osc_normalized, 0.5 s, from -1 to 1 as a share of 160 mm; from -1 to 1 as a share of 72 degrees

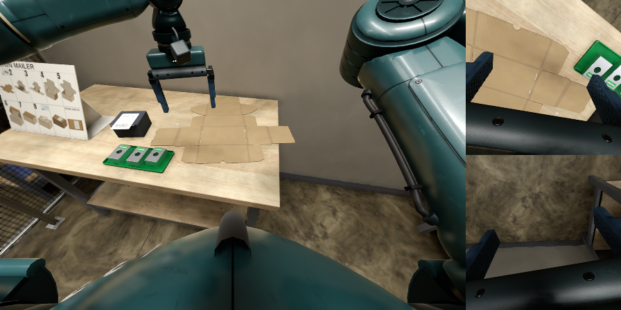R 198 -448 272, 0 0 -100, 0 100 0, 110. L 478 112 266, -1 -2 -100, -16 99 -2, 110. Base. Head 0 47. Camera 109 0 469, 68 0 -73, 0 -100 0

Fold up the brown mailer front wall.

[0.000, 0.000, 0.000, 0.000, 0.000, 0.000, -1.00, 0.131, 0.327, -0.485, -0.025, 0.026, 0.498, -1.00, 0.000, 0.000, 0.000, 0.000, 0.000]
